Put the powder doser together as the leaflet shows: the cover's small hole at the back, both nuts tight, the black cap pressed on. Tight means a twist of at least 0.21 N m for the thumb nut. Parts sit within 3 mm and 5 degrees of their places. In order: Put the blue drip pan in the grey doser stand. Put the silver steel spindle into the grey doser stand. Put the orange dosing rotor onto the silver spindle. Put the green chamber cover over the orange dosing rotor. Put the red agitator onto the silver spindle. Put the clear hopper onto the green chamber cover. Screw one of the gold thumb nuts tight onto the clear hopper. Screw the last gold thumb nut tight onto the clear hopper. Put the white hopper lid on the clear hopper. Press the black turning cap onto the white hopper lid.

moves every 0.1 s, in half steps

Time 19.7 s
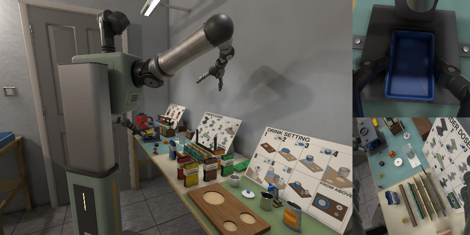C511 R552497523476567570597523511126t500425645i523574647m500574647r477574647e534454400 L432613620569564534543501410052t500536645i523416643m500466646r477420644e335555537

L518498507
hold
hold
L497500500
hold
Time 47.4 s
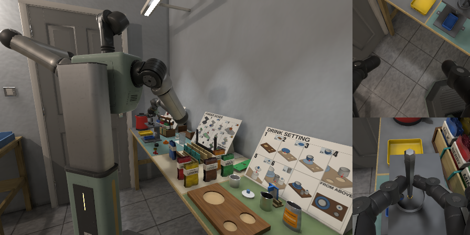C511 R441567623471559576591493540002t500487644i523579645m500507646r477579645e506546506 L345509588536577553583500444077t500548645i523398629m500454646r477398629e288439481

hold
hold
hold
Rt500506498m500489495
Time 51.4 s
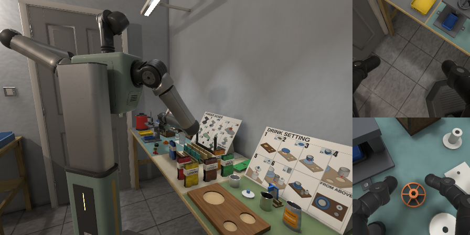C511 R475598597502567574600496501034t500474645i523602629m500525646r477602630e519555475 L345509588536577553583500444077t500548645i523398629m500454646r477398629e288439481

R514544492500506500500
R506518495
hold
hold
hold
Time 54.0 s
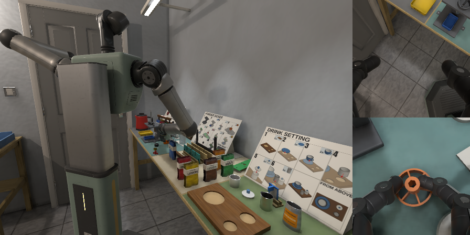C511 R476616597503567574600496499017t500480644i523592637m500515645r477591639e516557475 L345509588536577553583500444077t500548645i523398629m500454646r477398629e288439481

R500496497i500493504r500496503
R500482497t500507498i500493504m500492498r500494503
R502462499i500494504r500495503
R502434499i500494503r500498501
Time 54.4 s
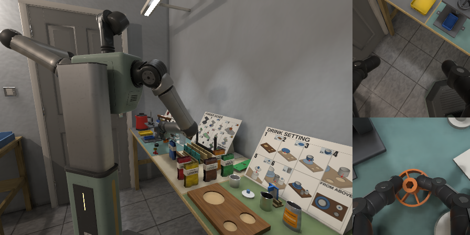C511 R476610597503567574600496499010t500483644i523584642m500511644r477585642e517557475 L345509588536577553583500444077t500548645i523398629m500454646r477398629e288439481

R500420497t500508498i500493503m500491497r500496502e516490501
R500446497t500506499i500494503m500494498r500497502
R502478499t500506498m500493497r500497502
Rt500497502i500523485m500507504r500519486
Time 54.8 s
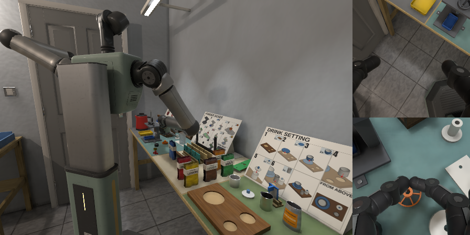C511 R476601596503567574600496499000t500489642i523578645m500505642r477583643e519556475 L345509588536577553583500444077t500548645i523398629m500454646r477398629e288439481

Rt500498502i500524485m500504503r500519486
Rt500500501i500514491m500500501r500511492
Rt500498500i500506496m500502500r500505496
Rt500491501i500503498m500511501r500503498
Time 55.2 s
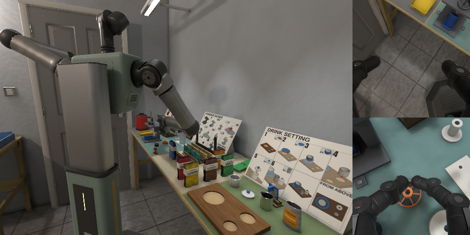C511 R476601597503567574600496499002t500488644i523599633m500508645r477599632e519556475 L345509588536577553583500444077t500548645i523398629m500454646r477398629e288439481

Rt500486501i500504497m500517502r500504497
Rt500487501m500515502
hold
hold
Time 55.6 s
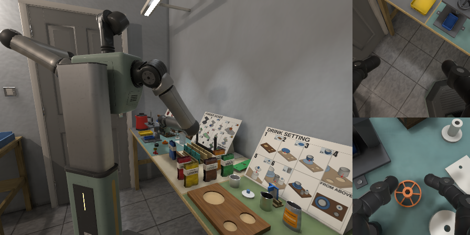C511 R476601597503567574600496499034t500473645i523602629m500525647r477603629e519556475 L345509588536577553583500444077t500548645i523398629m500454646r477398629e288439481

hold
R499500498
R498512497
R495526496502500499500
R492538493
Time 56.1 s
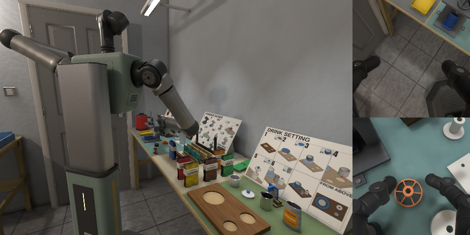C511 R475604596504567574600496499035t500473645i523602629m500525647r477603629e518556475 L345509588536577553583500444077t500548645i523398629m500454646r477398629e288439481

R492544493
R495540494e492504503
R499536496e494502505
R500530497e492502503
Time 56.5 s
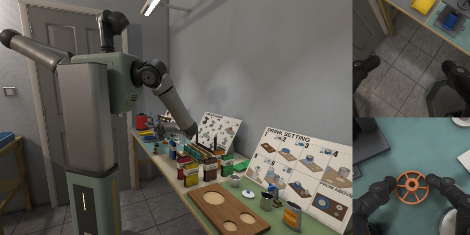C511 R474613596504567574600495499035t500473645i523602629m500525647r477603629e516557475 L345509588536577553583500444077t500548645i523398629m500454646r477398629e288439481

R500524497e492504503
R500514497
R500504497
hold
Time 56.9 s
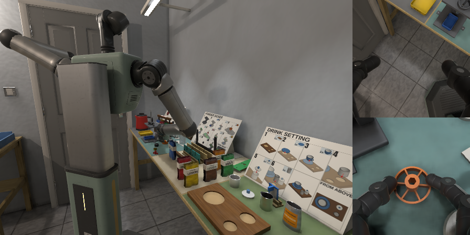C511 R473616596504566575600495499036t500473645i523602629m500526647r477603629e515558475 L345509588536577553583500444077t500548645i523398629m500454646r477398629e288439481

hold
R503502498t500504500m500496500
R505502496t500507500m500492500
Rt500510500m500496500
Rt500507500m500497499
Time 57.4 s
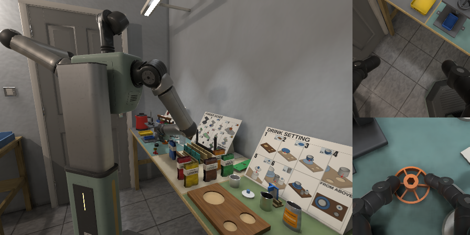C511 R474616596504566575600496499030t500477645i523602629m500524648r477603629e516558475 L345509588536577553583500444077t500548645i523398629m500454646r477398629e288439481

Rt500503498i500499501m500490496r500499501
Rt500507496i500496503m500482493r500495504
Rt500510495i500493506m500477491r500492507
Ri500494505m500478492
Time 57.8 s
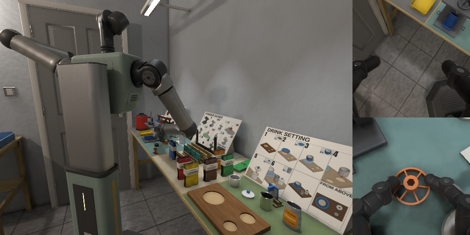C511 R474616596504566575600496499029t500477644i523598633m500524647r477598634e516558475 L345509588536577553583500444077t500548645i523398629m500454646r477398629e288439481

Ri500494505r500494505
Ri500494505r500493505
Ri500494504
R500500497
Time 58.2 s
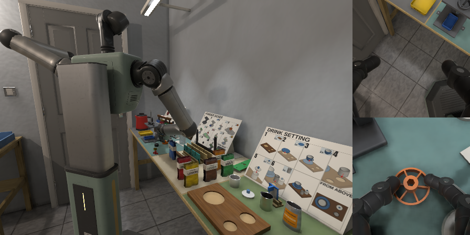C511 R474616596504566575600496499029t500477644i523590639m500524647r477590639e516558475 L345509588536577553583500444077t500548645i523398629m500454646r477398629e288439481

R500484497i500496502r500496502
R500462497500500500500i500495503r500496502
R500434497t500508498i500494503m500490497r500495503
R502418496t500507499i500494503m500494499r500495503e517488500
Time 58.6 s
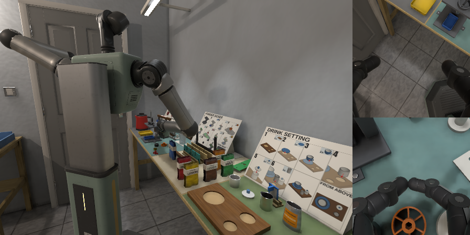C511 R474606595504566575600496499000t500488641i523584642m500503640r477585642e517557474 L345509588536577553583500444077t500548645i523398629m500454646r477398629e288439481

R500446497t500494504i500517487m500510507r500517488
R502478499t500497504m500509506
Rt500495503i500516488m500506504
Rt500504499i500503498m500493497r500502498
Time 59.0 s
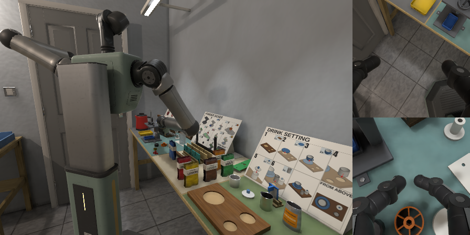C511 R474602595504567574600496499009t500484645i523601630m500511646r477601630e519556474 L345509588536577553583500444077t500548645i523398629m500454646r477398629e288439481

R502496499500498497500t500501501i500502498m500502501r500502498
R507480492499490488500t500503499i500501500m500498499r500501499
R514460485499480478500t500500501i500502499m500505502r500502498
R522450476498468464500
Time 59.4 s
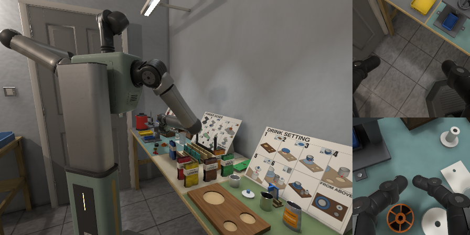C511 R475597594504567575599487506005t500486644i523603629m500509645r477602630e522554474 L345509588536577553583500444077t500548645i523398629m500454646r477398629e288439481

R526450468496458454500e556456501
R529454469495452449500
R529458469494452448500
R528462467495452449500i500501499
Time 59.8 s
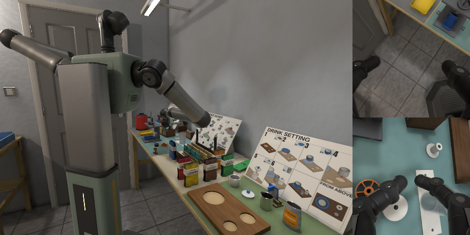C511 R482586587504568574575450542008t500486645i523602630m500512646r477602629e534544473 L346509588536577553583500444077t500548645i523398629m500454646r477398629e288439481

R528460467495452449500
R528460467494452448500
R529462469495452449500e540446500
R529462469495450449500
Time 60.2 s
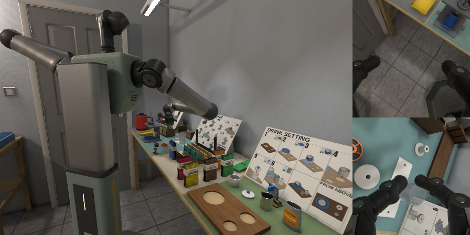C511 R487579581504568573537431562008t500486645i523601630m500512646r477602629e543533472 L345509588536577553583500444077t500548645i523398629m500454646r477398629e288439481

R531464467495452449500
R529464469495452449500
R529462469493452450500
R528462467493452450500
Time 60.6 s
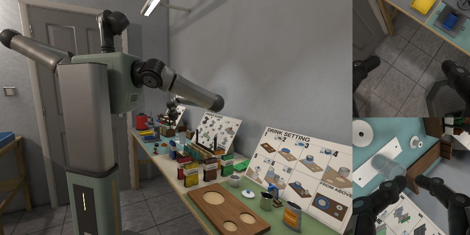C511 R494570574504570572477431568008t500486645i523601630m500512646r477602629e550522470 L346509588536577553583500444077t500548645i523398629m500454646r477398629e288439481

R529464469496452451500
R527464470496452451500
R528464467494452452500
R529462469493450450500
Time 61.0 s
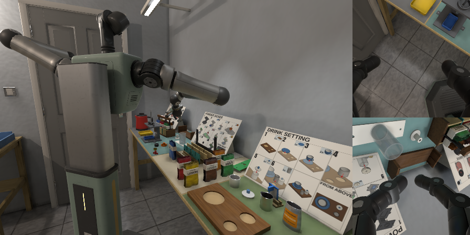C511 R501562567504570571431451553008t500486645i523601630m500512646r477602629e554513465 L346509588536577553583500444077t500548645i523398629m500454646r477398629e288439481

R529462469495450449500
R527464470496450451500
R528464467494450452500
R528464467494450452500
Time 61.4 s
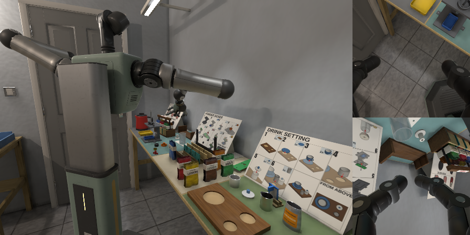C511 R507554561504572570404484521008t500486645i523601630m500512646r477602629e558504458 L346509588536577553583500444077t500548645i523398629m500454646r477398629e288439481

R529464469494450452500
R527464470496450451500
R526464468496450451500
R526464468494450452500
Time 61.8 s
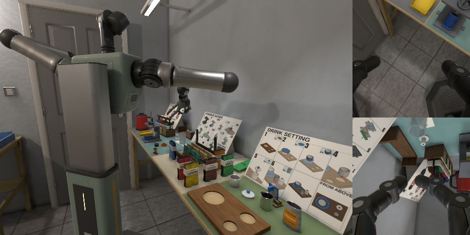C511 R513546554504572569404521483008t500486645i523601630m500512646r477602629e559496449 L346509588536577553583500444077t500548645i523398629m500454646r477398629e288439481

R528464467494448452500
R529464469494448452500
R527466470494448452500
R526466468496448451500
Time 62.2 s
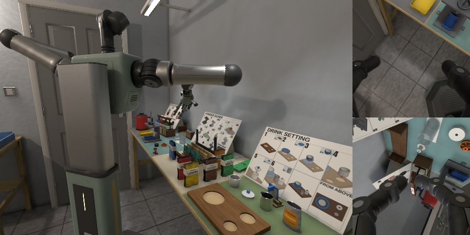C511 R519539548504573568431551448008t500486645i523601630m500512646r477602629e558488439 L346509588536577553583500444077t500548645i523398629m500454646r477398629e288439481

R526464468496448451500
R526464468496448454500
R526466468494448455500
R528466467494448452500
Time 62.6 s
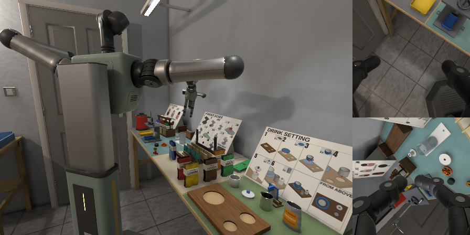C511 R525532541504574567478566428008t500486645i523601630m500512646r477602629e556481428 L346509588536577553583500444077t500548645i523398629m500454646r477398629e288439481

R529464469494448452500
R526466468496446454500e480482455
R526466468496446454500
R526466468497448455500
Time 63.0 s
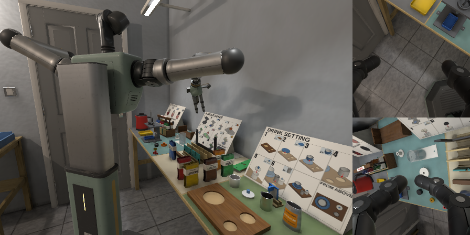C511 R531524534505575566531562428008t500486645i523601630m500512646r477602629e551476417 L346509588536577553583500444077t500548645i523398629m500454646r477398629e288439482

R526466468494446455500
R526466468494446452500
R526468468496446454500
R526468468494446455500
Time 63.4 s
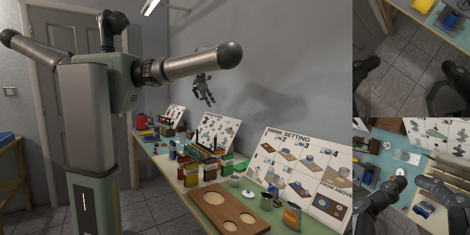C511 R537517528505576565576540449008t500486645i523601630m500512646r477602629e546472409 L346509588536577553583500444077t500548645i523398629m500454646r477398629e288439482

R526466468494446455500
R527468470496446454500
R527472470495446456500
R521476475497456465500
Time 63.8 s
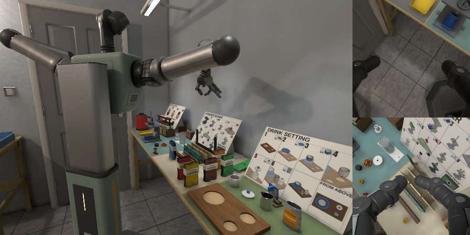C511 R543511522504576565598509483008t500486645i523601630m500512646r477602629e541470402 L346509588536577553583500444077t500548645i523398629m500454646r477398629e288439482

R514484482497470475500
R507492490499484486500
hold
hold
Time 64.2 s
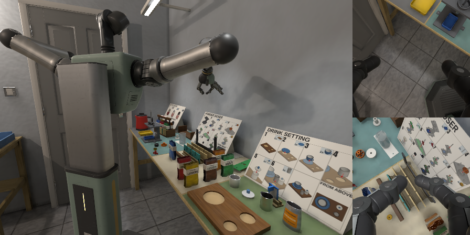C511 R545509520504576565600500493008t500486645i523601630m500512646r477602629e539469400 L346509588536577553583500444077t500548645i523398629m500454646r477398629e288439482

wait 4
R497500500
hold
hold
hold
R499494498 L499494498
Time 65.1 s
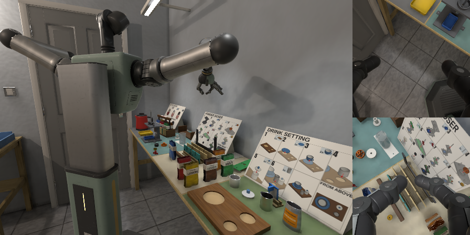C511 R544510520504576565600500493008t500486645i523601630m500512646r477602629e539469400 L346509588536577553583500444077t500548645i523398629m500454646r477398629e288439482

R499482498e505488504 L499482498e499484498
R500464497e505470504 L499466498e500466500
R500452497e502456503 L499452498e500456500
R499448498e502456503 L499448498e502456496
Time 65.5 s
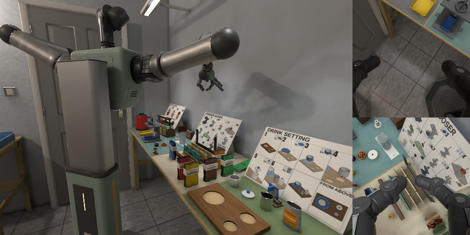C511 R545503520505576565600500493008t500486645i523601630m500512646r477602629e540463400 L346502588536577553583500444077t500548645i523398629m500454646r477398629e288433481

R499450498e504458505 L499450498e502458496
R499456498e502460503 L499458498e500460497
R499464498e500460500 L499464498e498462501
R499476498e499462498 L499476498e497466502
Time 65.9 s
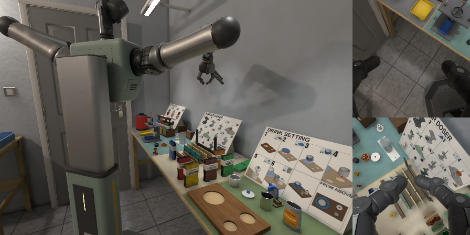C511 R545493520504576564600500493008t500486645i523601630m500512646r477602629e540454401 L346493588536577553583500444077t500548645i523398629m500454646r477398629e288424481

hold
L499500498
hold
R499498498
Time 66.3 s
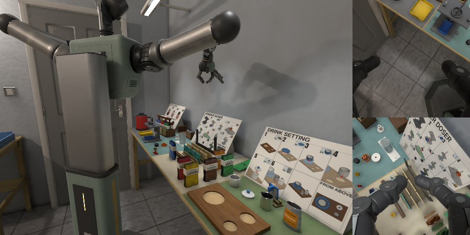C511 R545492520504576565600500493008t500486645i523601630m500512646r477602629e540452400 L346492588536577553583500444077t500548645i523398629m500454646r477398629e288422482

hold
B500499498
B498495491
B495489479
R504500495500500500500 B492483468
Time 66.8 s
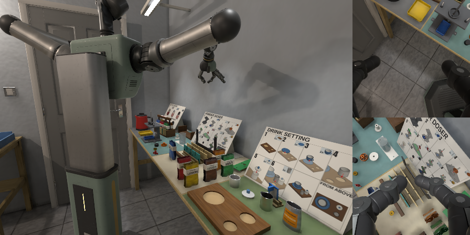C511 R547492515507576564599500490008t500486645i523601630m500512646r477602629e540452395 L350492589538577552581500441077t500548645i523398629m500454646r477398629e290422484

B490478457
R507500490 B488473448
B485469440
B483466432
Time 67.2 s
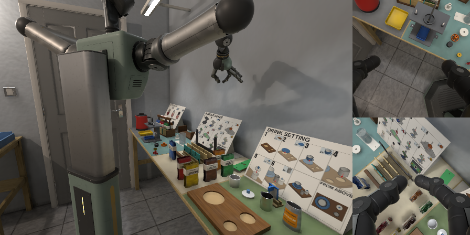C511 R562492489515576563597500477008t500486645i523601630m500512646r477602629e537452367 L376492588544577547573500432077t500548645i523398629m500454646r477398629e304422493

B482464428
B482462425
B481461423
B481462423
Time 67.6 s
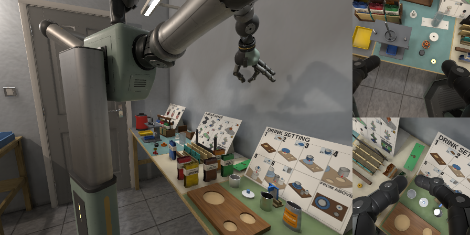C511 R579492435530576557589500454008t500486645i523601630m500512646r477602629e526452327 L424492577554577535554500416077t500548645i523398629m500454646r477398629e328422502

B481462424
B482464428
B483466434
B485469440
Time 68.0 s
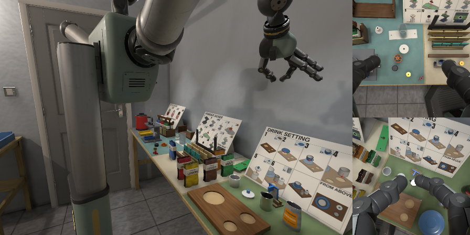C511 R582492385542576550576500435008t500486645i523601630m500512646r477602629e507452292 L462492558560577522534501406077t500548645i523398629m500454646r477398629e352422506

B488474448
B490479458
B493484469
B495489479
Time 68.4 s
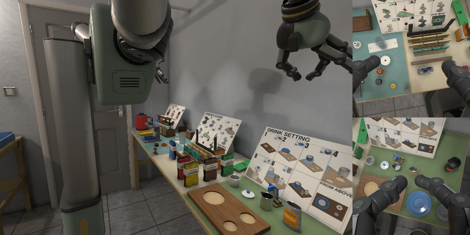C511 R579492356548576544567500426008t500486645i523601630m500512646r477602629e492452273 L482492542563577514521501402077t500548645i523398629m500454646r477398629e366422506

hold
hold
hold
hold
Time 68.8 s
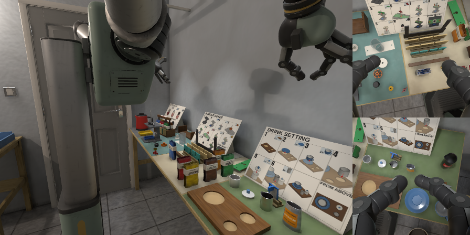C511 R578492353549576543566500425008t500486645i523601630m500512646r477602629e490452271 L484492541563577513520500402077t500548645i523398629m500454646r477398629e368422506

hold
hold
L496520505502490499500t500499500m500502500
L493548518502480499500t500495500m500505500
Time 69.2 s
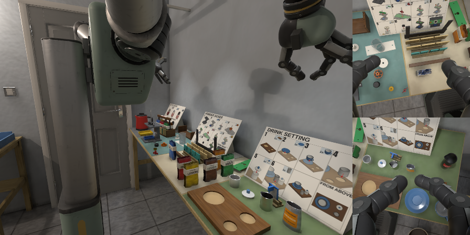C511 R578492353549576543566500425008t500486645i523601630m500512646r477602629e490452271 L484494542563576515523501403077t500548645i523398629m500454646r477398629e368422507

L490578527500470497500t500492500m500509500
L490602537502460496500t500489500m500511500
L490612540503456498500t500489500m500512500
L490610537503456498500t500489500m500512500
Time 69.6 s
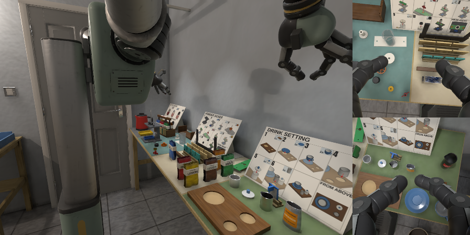C511 R578492353549576543566500425008t500486645i523601630m500512646r477602629e490452271 L482514550558575532548501412056t500539645i523398629m500465646r477398629e373428517

L489610536505456496500t500489500m500510500
L489608536506456498500t500496499i500501501m500505499r500501501
L490612537506456498500t500500501i500500499m500500501r500499500
L490612537506458498500t500498500i500500499m500501500
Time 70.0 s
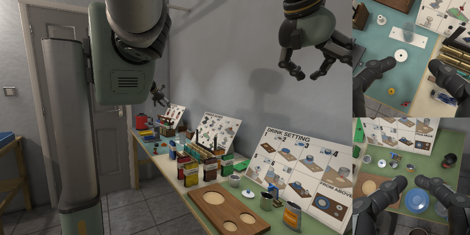C511 R578492353548576543566500425008t500486645i523601630m500512646r477602629e490452271 L480538558546572551573502432040t500531645i523398630m500473646r477397629e383444533

L490610537504458499500t500499500i500499499
L490610537504458499500t500492498i500501501m500512497r500503502
L490610537504458499500t500499500i500499500m500501500r500500499
L491612534504458499500m500500501
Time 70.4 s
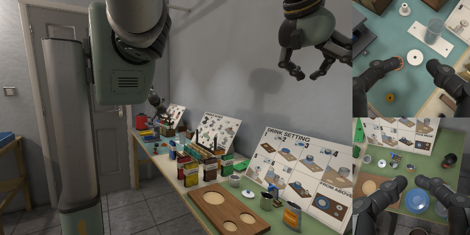C511 R578492353548576543566500425008t500486645i523601630m500512646r477602629e490452271 L478562567528571565591503458031t500528644i523398629m500479645r477401633e393468542

L492610536506458501500t500500501m500496502r500498498
L492610536506458501500
L492612536506458501500m500499500r500498498
L493606535506460501500t500499500
